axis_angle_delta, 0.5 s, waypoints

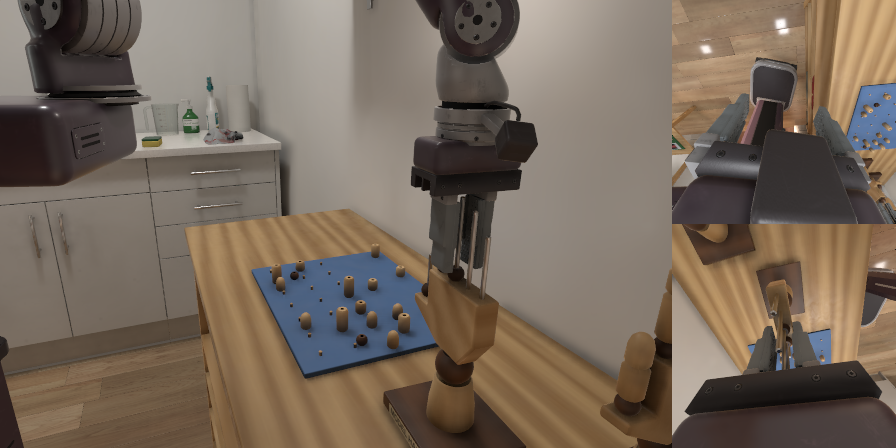R -129 -610 216, 1 1 -100, -24 97 1, 25. L 346 -48 276, 0 0 -100, 0 -100 0, 94. Base. Camera -555 -450 394, 95 -7 -31, -8 -100 0

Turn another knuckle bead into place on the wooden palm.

right position: 1.0 0.6 10.1; rotation: -0.10 0.05 -0.99 2.5
left position: 0.0 0.0 0.0; rotation: -0.97 0.22 0.02 0.1
base: 0.0 0.0 0.0
